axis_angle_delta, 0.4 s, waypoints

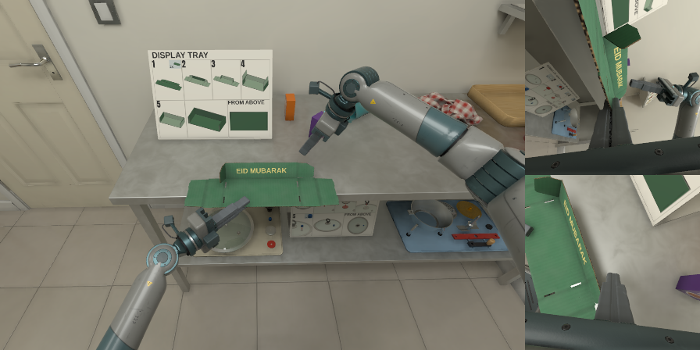R 742 -132 935, 18 36 -92, 89 -46 -1, 0. L 595 51 861, 68 -73 0, 0 0 100, 1. Base. Head 0 46. Camera 136 -1 1452, 69 0 -72, 0 -100 0

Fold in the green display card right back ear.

right position: -1.1 -1.9 -4.0; rotation: 0.03 -0.21 0.98 3.4
left position: 0.0 0.0 0.0; rotation: -0.32 0.91 -0.27 0.1; gripper: 0.0
base: 0.0 0.0 0.0
